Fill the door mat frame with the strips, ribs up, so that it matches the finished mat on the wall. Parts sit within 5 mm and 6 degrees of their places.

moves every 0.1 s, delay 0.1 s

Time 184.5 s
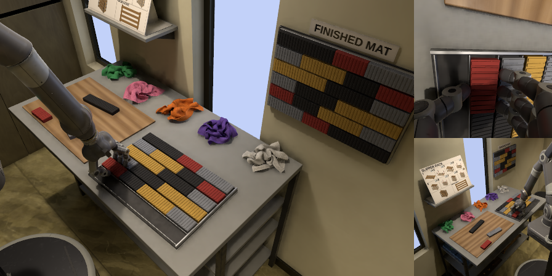C541 R414730474519596521563471572044t500467675i530534678m500534678r470534678e369574433

R500500499t500492501i500508500m500508500r500508500
Ri500506500m500506500r500506500
Rt500494501i500503500m500503500r500503500
R500497500t500494500
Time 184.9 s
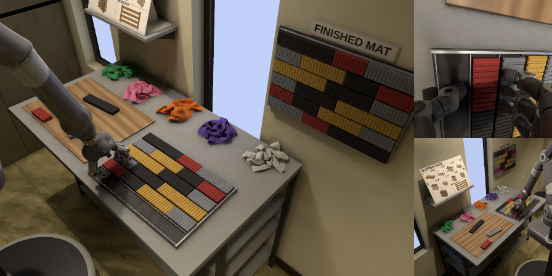C541 R414730474519596521563471572056t500461676i530541678m500541678r470541678e369574433

R501491501t500494500m500499500r500499500
R499482503500501500500t500497500
R495473506499502501500t500501500
R486470515498502501500t500501500
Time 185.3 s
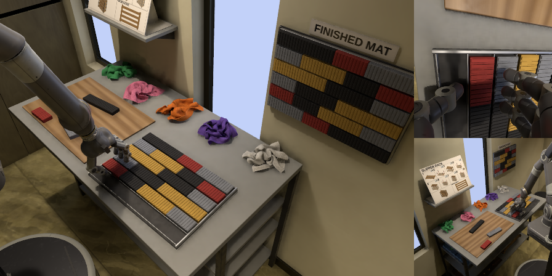C541 R414724475519596521564472571061t500456676i530541678m500541678r470541678e365571432

R474474527498503502500e466486513
R465483535498504502500e472490515
R463493537498504502500e481495518
R463498538498503503500e488499519
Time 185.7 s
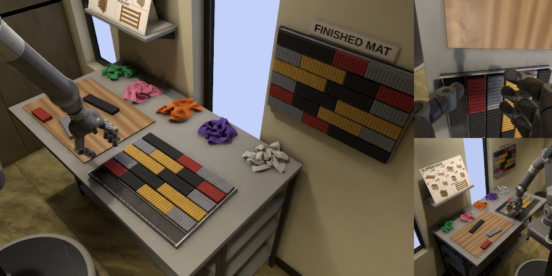C541 R402715487518597517568475569060t500457676i530541678m500540678r470540678e350565437

R464500537498503503500e490500519
R464499536498504503500
R463499538498504503500
R463500540498504503500
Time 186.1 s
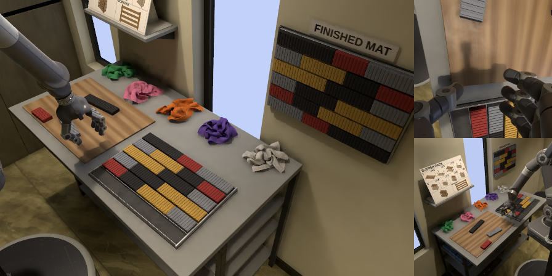C541 R385714503515598513573481565060t500457676i530541678m500540678r470540678e344565446

R462501540498503503500
R462501540498503502500
R461503539499504502500
R463507537499504503500
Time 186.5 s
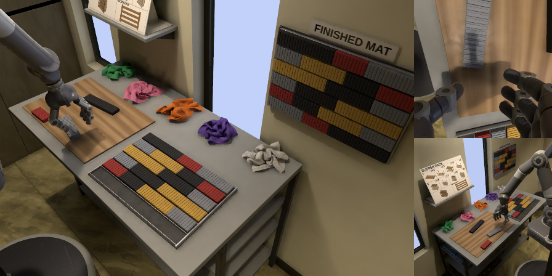C541 R369715521512599508577485562060t500457676i530541678m500540678r470540678e341567457

R470510532498503503500
R478512526499503503500
R485511517500502502500
R492508509500501502500
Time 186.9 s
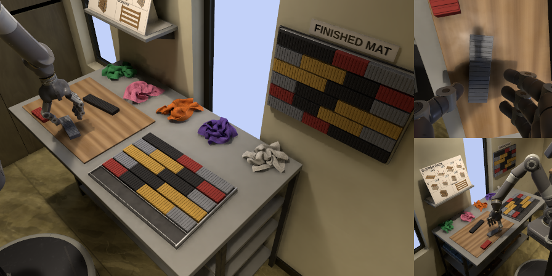C541 R356719535509599505581490558060t500457676i530541678m500540678r470540678e341572470

R497504504500501501500
hold
hold
hold
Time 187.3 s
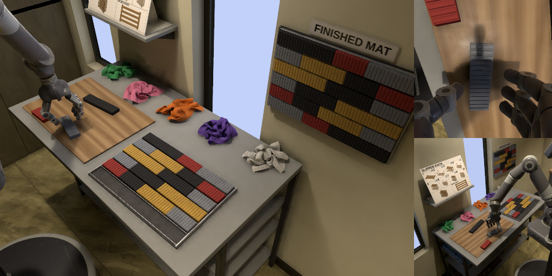C541 R355721536508600505582491557060t500457676i530541678m500540678r470540678e341573473

hold
R500509499
R500517498
R500519499
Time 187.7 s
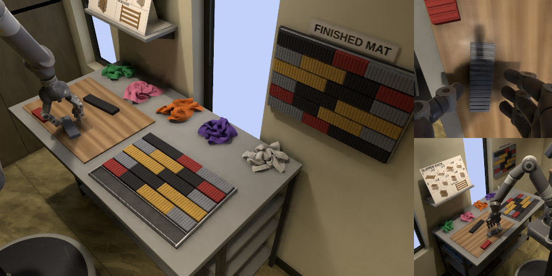C541 R355724536508600505582491557060t500457676i530541678m500540678r470540678e342574474

R500517499t500504500i500496500m500496500r500496500
R501511499t500512500i500488500m500488500r500488500
R501506500t500512500i500488500m500488500r500488500
Rt500502500i500499500m500499500r500499500
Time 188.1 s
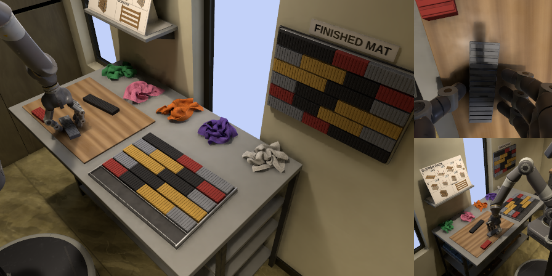C541 R355730536508600505582491557048t500462676i530534678m500534678r470534678e343577479

Rt500510498i500496499m500496499r500496499
Rt500518494i500492497m500491497r500492497
Rt500525492i500487497m500487497r500487497
R500498500t500522493i500488497m500487497
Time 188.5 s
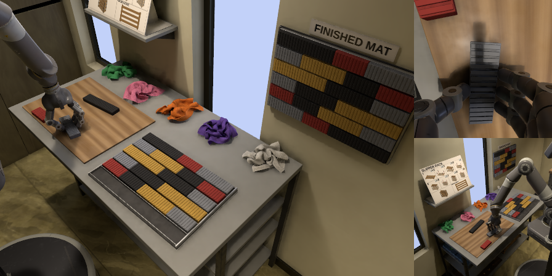C541 R355730536508600505582491557040t500468675i530531678m500531678r470531678e343578479

R500493500t500522493i500487497m500486497r500486497
R500486499
R503476496
R508469492
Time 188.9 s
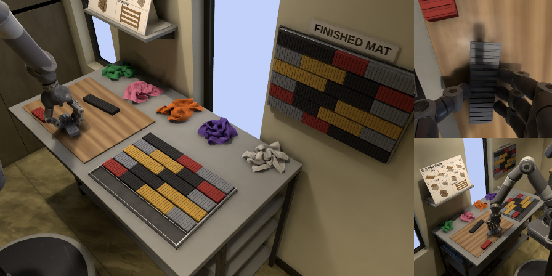C541 R355726535508600505582491557039t500468675i530531678m500530678r470530678e342576477

R519472481500499500500
R529480470501498499500
R535490465501497498500
R536497463501496498500
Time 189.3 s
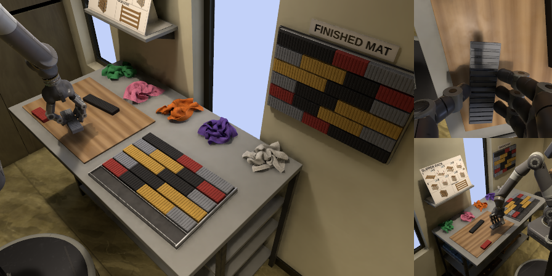C541 R365715526509599507580489558039t500468675i530531678m500530678r470530678e341569463

R536500461502496497500
R535500459502497497500t500521493i500488497m500487496r500488496
R534498459502497497500
R534498459502496497500
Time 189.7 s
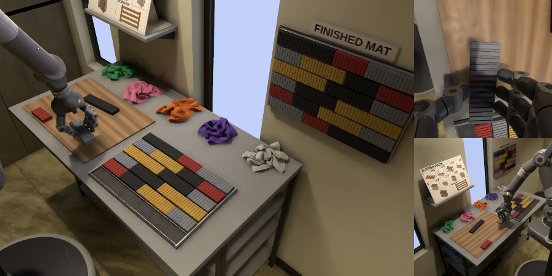C541 R381715508512599510576484562039t500468675i530531678m500530678r470530678e343566453

R532499458502496497500
R530501457502497497500
R529501457502496497500
R529502456502496498500e507500480
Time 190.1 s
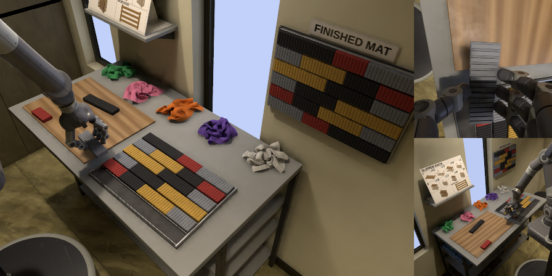C541 R395715489516598515572478566039t500468675i530531678m500530678r470530678e345564442

R528504456502497498500e508501483
R525506458501497497500e512503480
R521509462501496497500e516505478
R518513467502496497500e520507478
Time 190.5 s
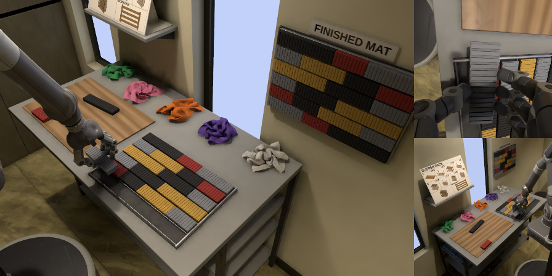C541 R406717470518596519567474569039t500468675i530531678m500530678r470530678e350565432

R513513477502497498500e519508480
R507509486501498498500e514507484
R503504493e506504492
Re501502498
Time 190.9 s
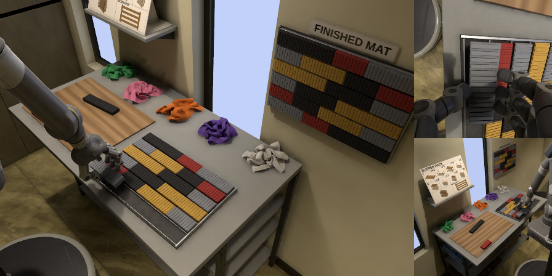C541 R411722461520595522563470571039t500468675i530531678m500530678r470530678e358568423

R500500501500500500500e500501501
Re500500501
hold
hold
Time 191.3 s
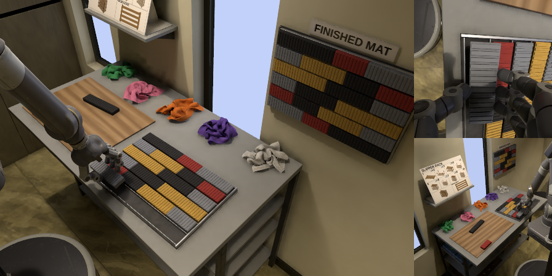C541 R411722461520595522563470571039t500468675i530531678m500530678r470530678e358568422

R500509499500499500500
R499518498
R499518499500499501500
R499513500
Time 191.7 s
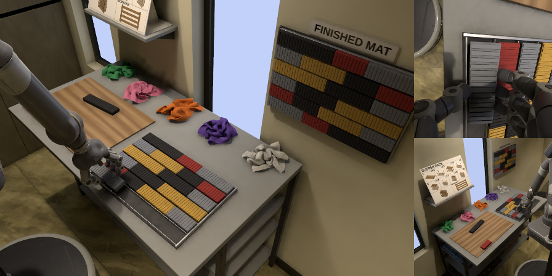C541 R411727461520595522563470572039t500468675i530531678m500530678r470530678e363570422

R497507501
R495502501
hold
hold
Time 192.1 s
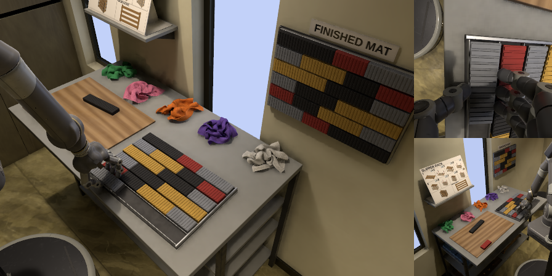C541 R410730461520595522562470572039t500468675i530531678m500530678r470530678e366573422

hold
R499500499t500511497i500494498m500493498r500494498
R499501499t500499500i500499500m500499500r500499500
Rt500498500i500501500m500501500r500501500
Rt500497500i500502500m500502500r500502500
Rt500496500i500503500m500503500r500503500
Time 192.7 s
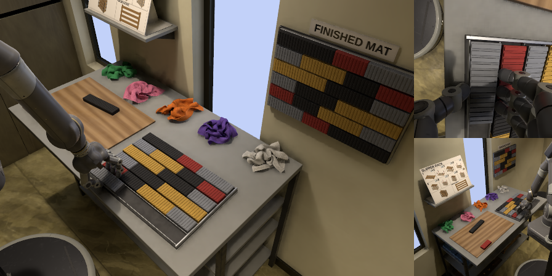C541 R410730461520595522562470572042t500467675i530533678m500532678r470532678e367573422

Rt500492500i500508500m500508500r500508500
Ri500508500m500509500r500508500
Rt500494501i500505500m500506500r500506500
Rm500502500r500502500
